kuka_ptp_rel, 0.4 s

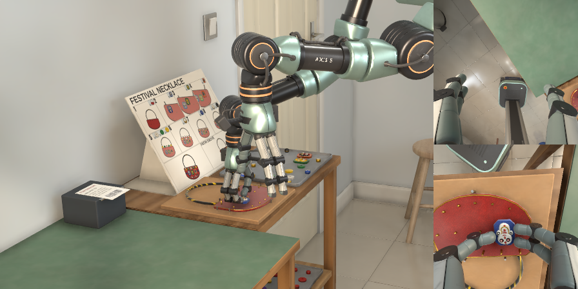R joints 11 5 65 5 -76 -40, 461 -276 26, 0 0 -100, 79 62 0, 26, tips 0 -24 130, 12 20 131, -12 20 131. L joints 41 -12 58 -9 -100 96, 614 135 243, 0 0 -100, 0 -100 0, 126, tips 0 75 145, 12 -74 147, -12 -74 147. Torso joints 945. Base. Camera 1195 1283 699, -38 -88 -29, -91 41 -4

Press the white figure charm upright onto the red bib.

R: PTP_REL {A1 0.12, A2 -0.08, A3 -0.97, A4 -0.06, A5 0.85, A6 -0.05}
R: GRIP(11.4)
